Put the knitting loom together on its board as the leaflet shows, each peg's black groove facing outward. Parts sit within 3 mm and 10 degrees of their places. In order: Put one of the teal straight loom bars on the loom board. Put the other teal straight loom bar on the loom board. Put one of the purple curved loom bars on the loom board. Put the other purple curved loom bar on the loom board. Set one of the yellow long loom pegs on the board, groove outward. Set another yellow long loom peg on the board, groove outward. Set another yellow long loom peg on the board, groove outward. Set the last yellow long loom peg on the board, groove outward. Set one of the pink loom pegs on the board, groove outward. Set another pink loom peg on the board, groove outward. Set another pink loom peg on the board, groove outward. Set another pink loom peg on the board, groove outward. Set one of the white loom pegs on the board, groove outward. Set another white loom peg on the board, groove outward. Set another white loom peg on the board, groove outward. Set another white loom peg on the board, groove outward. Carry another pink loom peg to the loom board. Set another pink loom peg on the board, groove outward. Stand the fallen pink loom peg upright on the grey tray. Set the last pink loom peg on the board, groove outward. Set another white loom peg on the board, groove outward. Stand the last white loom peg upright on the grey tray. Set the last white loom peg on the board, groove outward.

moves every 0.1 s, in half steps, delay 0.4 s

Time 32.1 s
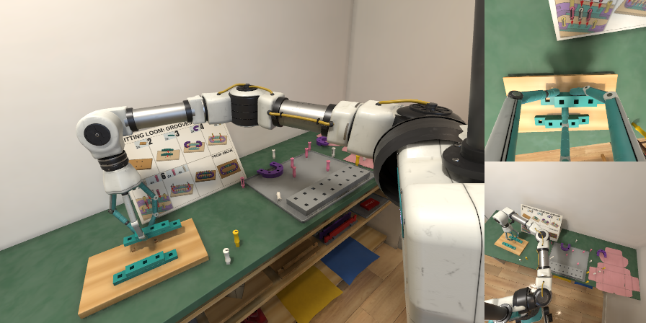C526 R414603361502600500600498491029t500480698i516509698m478512699e496534397

hold
hold
R502498499500502500500
R497500497496502493500i493500498m512491496
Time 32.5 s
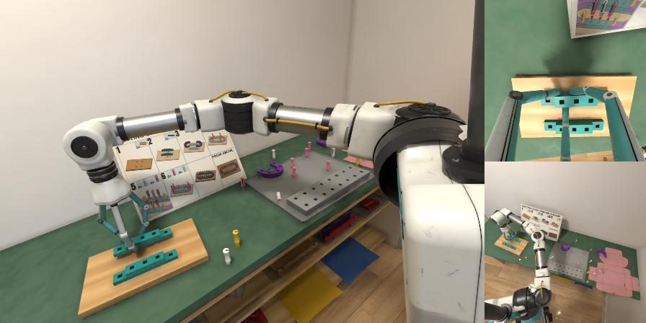C526 R411607360501600500600499492029t500480698i517507698m479513699e494536395

R496504495494504487500
R496508495494502487500
R497512497498502491500
R500512497
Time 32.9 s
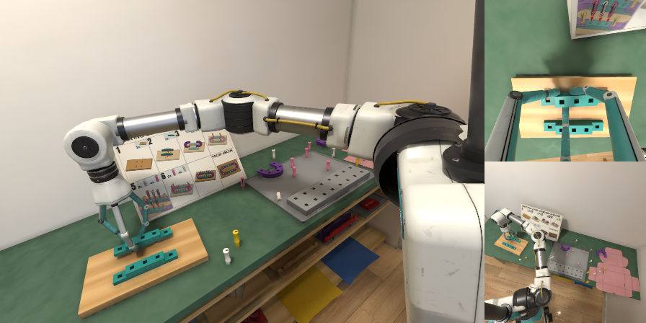C526 R411607360501600500600499492028t500480698i517507698m479513699e494536394

R500510497
R500506497
hold
hold
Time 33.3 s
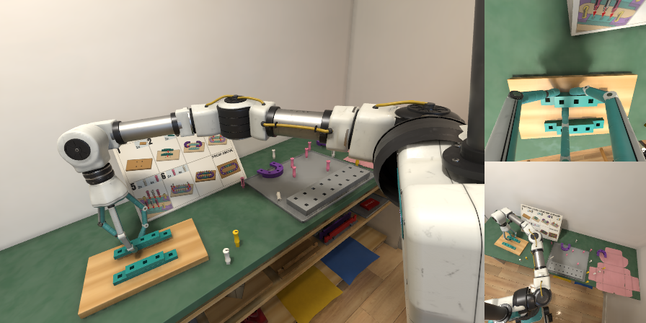C526 R411609360507600497599492490028t500480698i516507697m479512699e491538390

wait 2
Rt500502499i496500499m506495498
Rt500499500i500500501m500500501
Ri501501500m499500500
Rt500498500i501501500m499501500
Rt500498500i502501499m499501499
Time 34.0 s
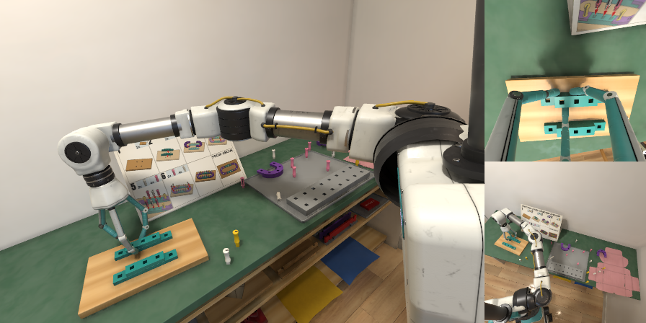C526 R411610360507600497599492490032t500479698i518508698m477514700e491539390

Rt500497500i503502500m498501500
Rt500496500i503502500m497501500
R503498497t500496501i504503501m498501500
Rt500496501i504504501
Ri504504502
R503486500t500497501
R505462503t500497501
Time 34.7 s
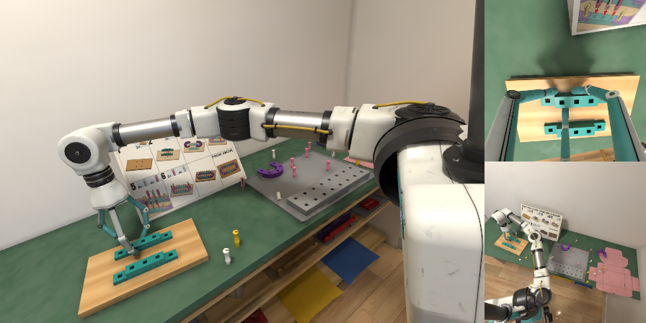C526 R411610360507600497599492490039t500475698i521510698m475515700e491539390

R524438519
R552424543
R582434572500498500500t500495500i505503500m496502500
R600452591
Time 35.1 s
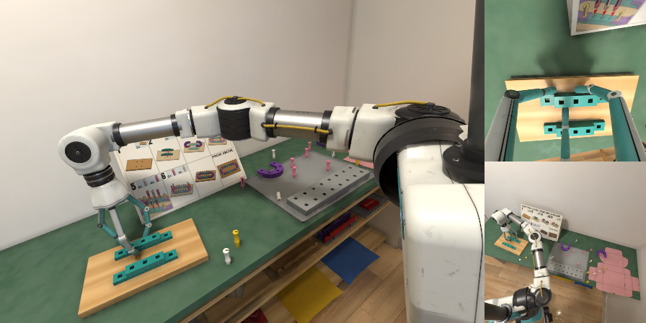C526 R411610360507600497599492490045t500472699i525514699m475515700e491539390

R611474600500498500500e601486614
R613488603500498500500
R615494602500498500500
R615498602
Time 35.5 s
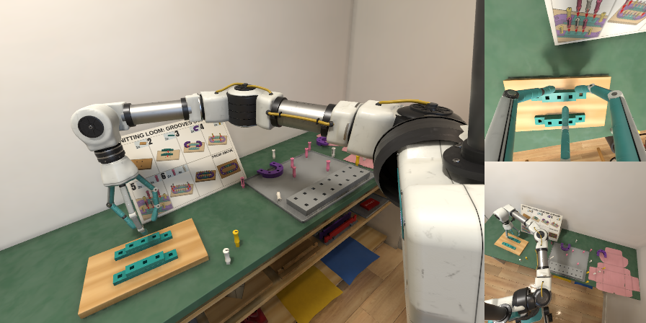C526 R422598371506600498599493491053t500467699i529516700m472517700e502532404

R615496602500498500500
R615496602
R615496602500498500500
R613498604502498499500e627508552
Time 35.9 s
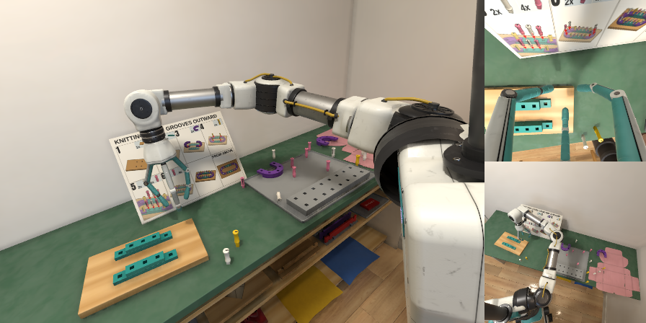C526 R442596389505600498600495492055t500466699i530517700m471517700e522531423

R613498604e628510544
R612496602502498499500e625508534
R613498601500498500500
R613496604500496500500
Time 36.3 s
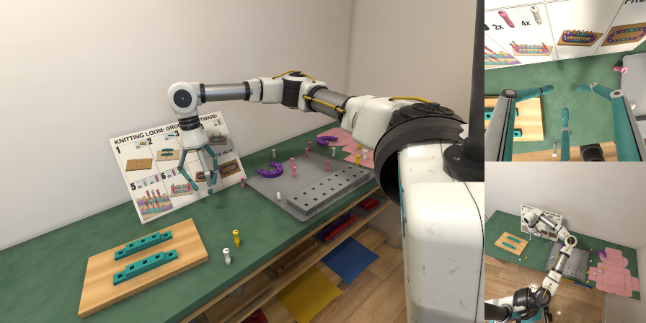C526 R462596408504600498600496493055t500466699i530517700m471517700e544533434

R615498602
R613498604
R613498604503498500500
R615496602
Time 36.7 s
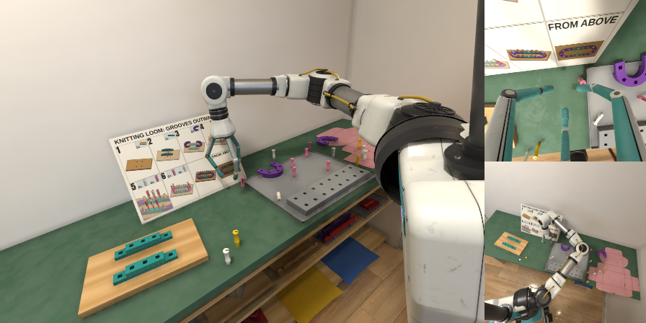C526 R482596426504600498600496495055t500466699i530517700m471517700e567535440

R615496602501498502500
R615496602
R613498604500498500500
R613496604
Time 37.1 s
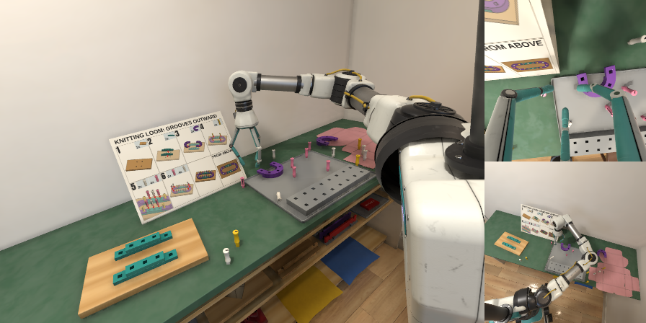C526 R502596445503600499600497496055t500466699i530517700m471517700e587538440

R612496602503498500500
R615496602503498500500
R615496602503498500500
R615496602503498500500
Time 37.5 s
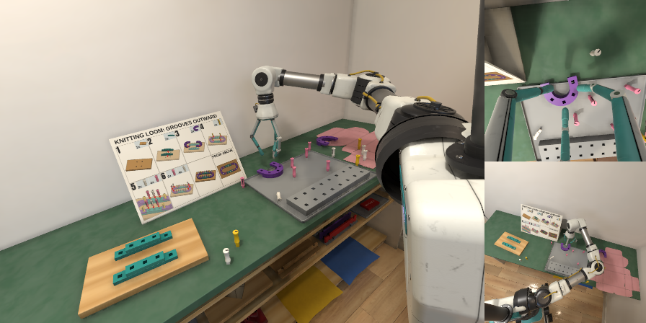C526 R521596463502600498600498497055t500466699i530517700m471517700e603541437

R612498602503498500500
R613498604503498500500
R615498602
R615496602503498500500
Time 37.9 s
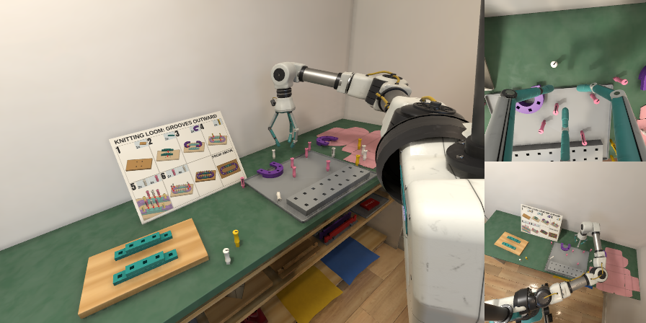C526 R541596482502600499600498498056t500466699i530517700m471517700e613543433

R615496602
R612496602503498500500
R611504600503498500500
R604516596503498500500
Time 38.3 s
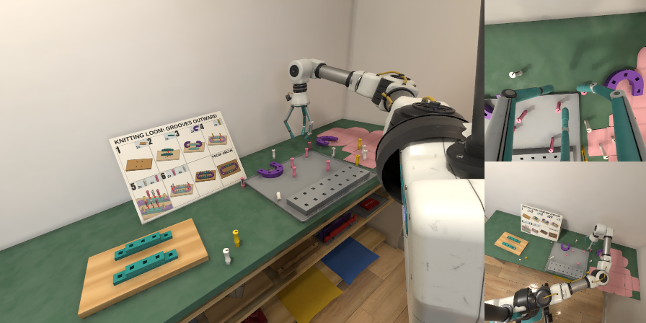C526 R561596500501600499600499499056t500466699i530517700m471517700e616543432

R586532577503498500500
R556544547
R528540521
R511524507
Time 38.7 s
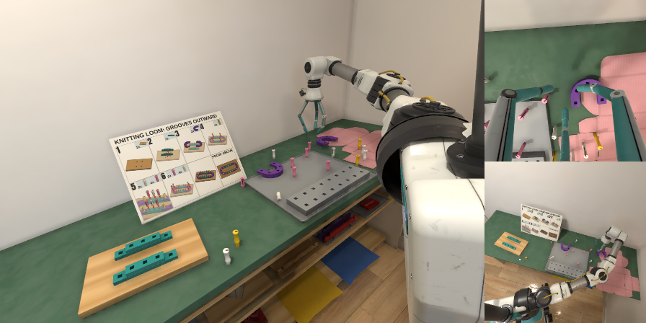C526 R581597518500600499600500500056t500466699i530517700m471517700e609541435

hold
R499498496
hold
hold
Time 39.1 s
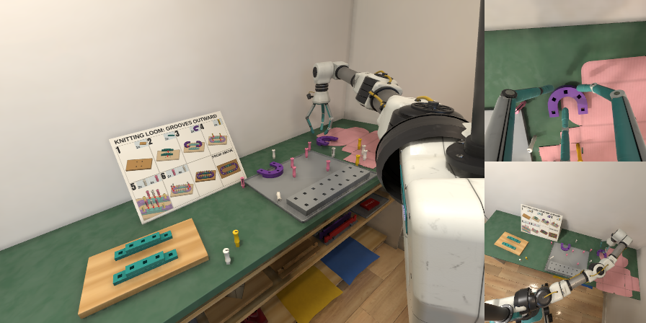C526 R588605525500600499600500501056t500466699i530517700m471517700e604541436

R498506491500490500500
R497516490500480500500
R498528488500478500500
R498534491501484502500
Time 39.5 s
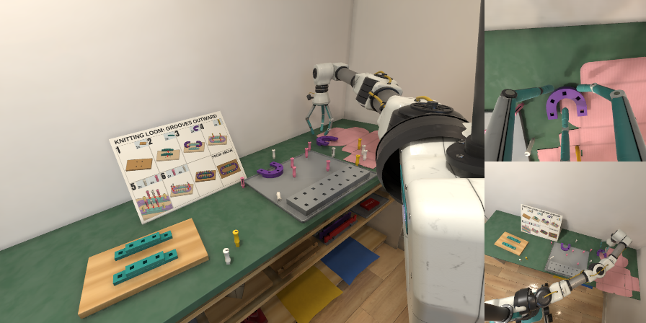C526 R588605525500600500600500501056t500466699i530517700m471517700e604542436

R499538493
R500534494
R500522494
hold
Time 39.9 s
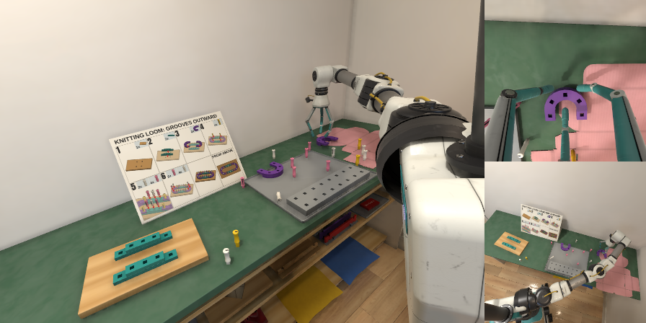C526 R588609525500600500599500512056t500466699i530517700m471517700e606543436

R499498493500500500500
Rt500503500i497499500m502498500
Rt500508500i492496500m507496500
R500496494t500512500i489494500m511494500
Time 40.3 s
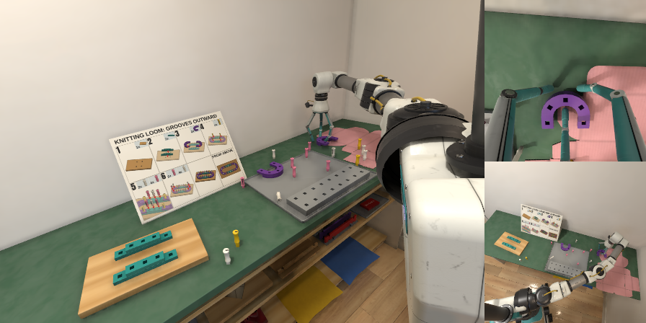C526 R588614525500600500599500513056t500466699i530517700m471517700e607545436

Rt500511500i490494500m510494500
Rt500504499i495497498m506497498
Rt500508498i490494497m510494497
Rt500509497i488493496m512493496
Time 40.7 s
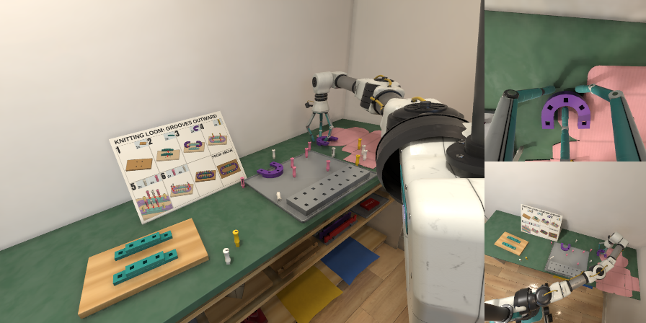C526 R587614525500600500599500513040t500474699i523513700m477513700e607545436

Ri489494497
Rm512493496
Ri490496497
hold
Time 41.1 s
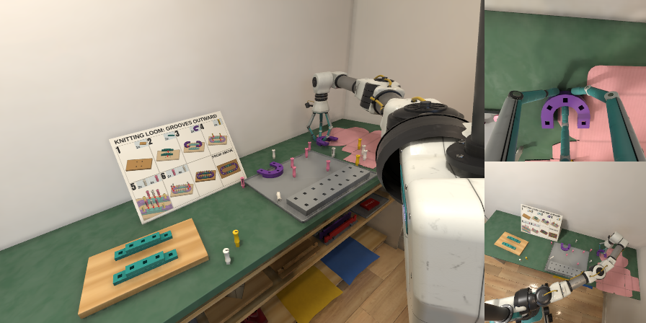C526 R588614525500600500599500513028t500480699i518509699m481511699e607545436

hold
R499470493
R491444486500498500500
R466418463500494500500
R439412436500488500500
R415428412500482500500i489497497
R400450396500480500500
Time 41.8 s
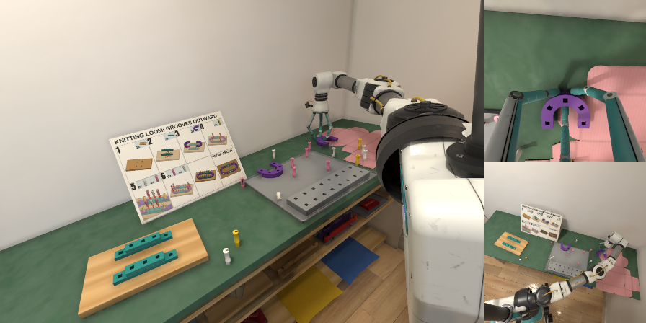C526 R587612524500600500599500513028t500480698i518509699m481511699e607544435

R390472388500478500500
R386484386497476500500
R385490385497476500500
R385492385497476503500
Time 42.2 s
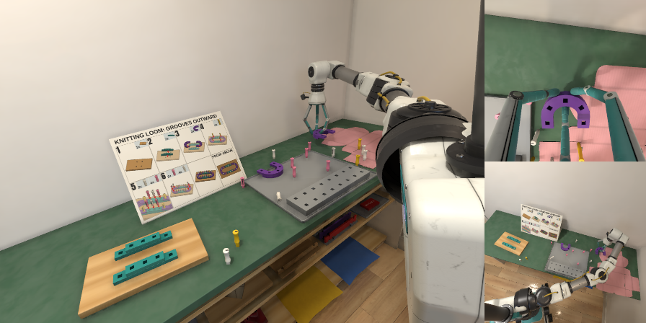C526 R577599514500600501598500521028t500480698i517510699m481511699e615543432

R385494385497478503500
R386494386498478501500
R386494387497478500500
R385494385497476500500
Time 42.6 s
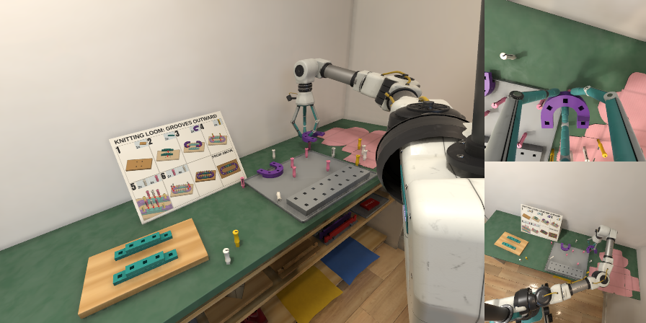C526 R557597495501600501594499534028t500480698i517510699m481511699e618543431

R386492386498476501500e444496524
R386492386498476501500
R386492387498478501500
R389492387498478501500
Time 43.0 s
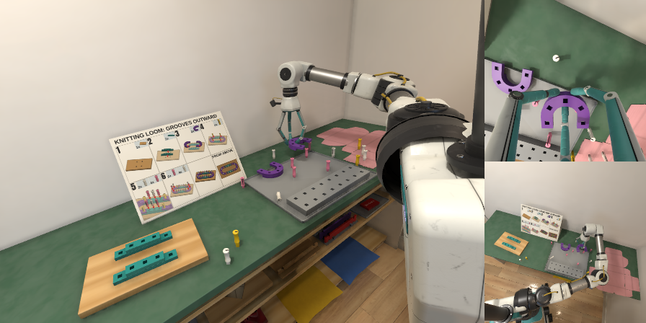C526 R537596476501600501589499546028t500480698i517510699m481511699e612544434

R388494388498478501500
R388492388498476501500e405494517
R386492387498476501500
R386492386500476500500
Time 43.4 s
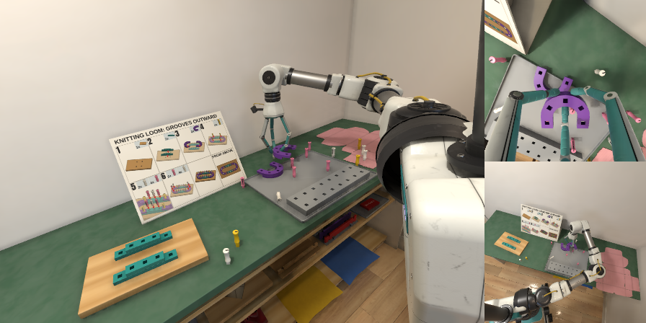C526 R519595459500600501582499557028t500480698i517510699m481511699e603543437

R388492385500478500500
R389492387500478500500
R388492388498478501500e375494488
R388492388498476501500e370492479
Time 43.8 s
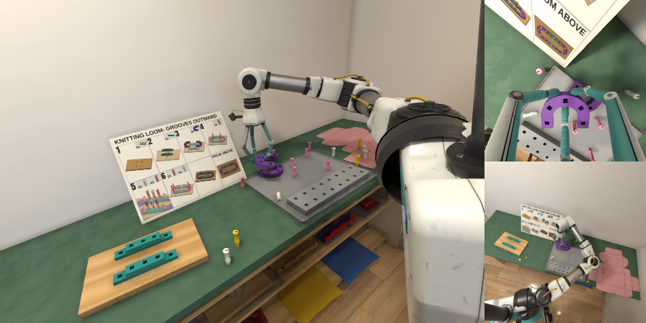C526 R497595438500600500572500569028t500480698i517510699m481511699e581542440

R388492388498476501500t500506499i490498498e375490472
R389492387500476500500
R389492387501478502500
R388492385501478502500
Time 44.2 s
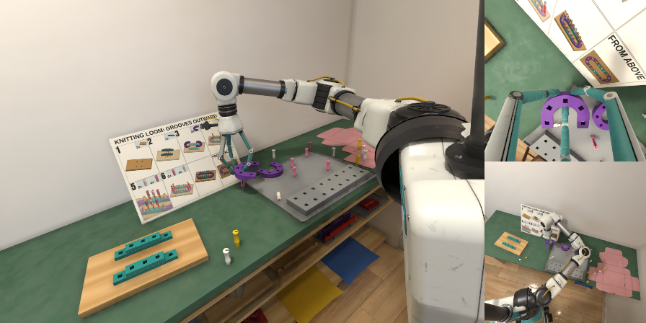C526 R477594419501600500562499579028t500480698i517510699m481511699e558540439

R388494388500478503500
R388494388498476501500
R388494388498476501500
R389492387501478502500
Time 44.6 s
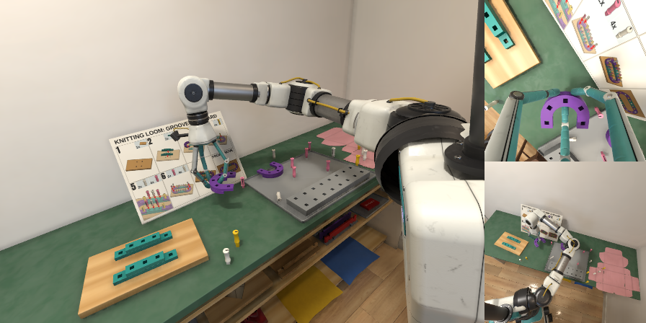C526 R457593400501600500550499586028t500481699i517510699m481511699e534538431

R389492387501478502500
R389492387501478502500
R388492388500476503500
R388494388500476503500
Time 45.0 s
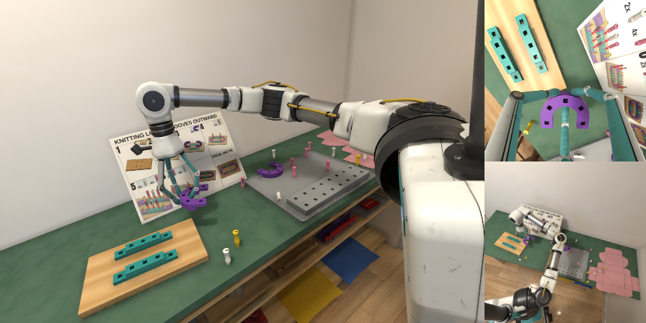C526 R437592380501600500538500593028t500481699i517510699m481511699e512537416

R389502387500476503500
R392514390500478503500
R401540401500480503500
R416562416503484503500
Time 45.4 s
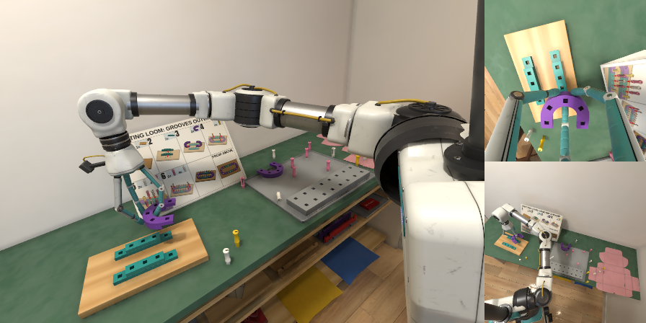C526 R417591361501600500524500597028t500481699i517510699m481511699e494534395

R447574446503488503500
R474570472
R492546494
hold
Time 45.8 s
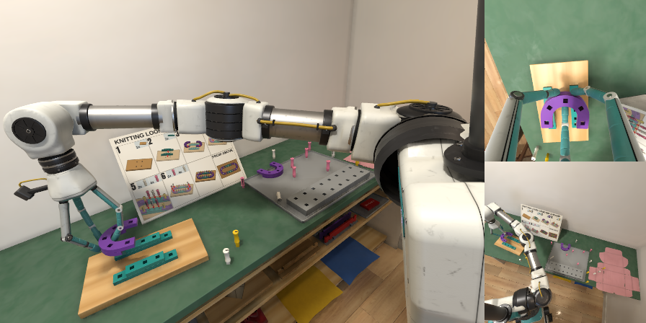C526 R399595343501600499512501599028t500481699i517510699m481511699e482535365

Rt499505498m514494495
hold
hold
R504498499
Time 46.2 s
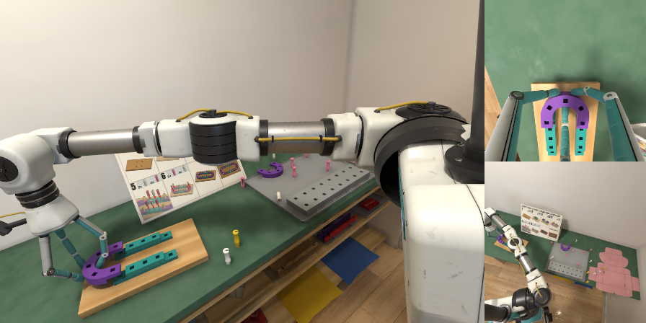C526 R393607338501600500508500600028t500481699i517510699m481511699e480540357

hold
R506500498502498499500
R507502496507496496500
R509506495510496494500
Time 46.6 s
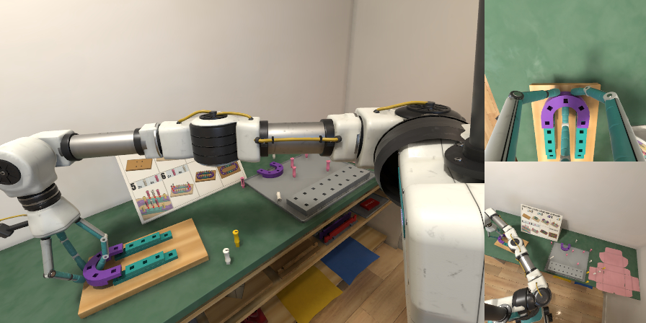C526 R393607338500600500508500600028t500481698i517510699m481511699e480540357

R509506495
R509510498
R507510499
R508510501
R510506499
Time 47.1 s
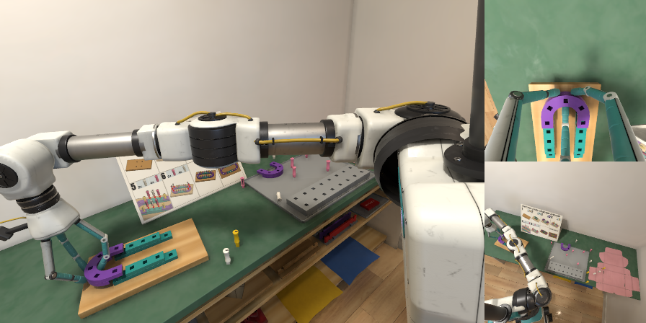C526 R393608338503600504506496600028t500481698i517510699m481511699e480540352

hold
R507500502
hold
hold
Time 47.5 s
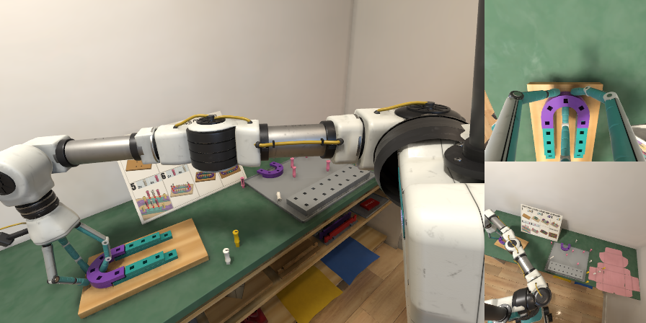C526 R394610338503600505506495600028t500481698i517510699m481511699e480540353

Rt499504500i490499497m513492496
hold
R507498499
R508498501
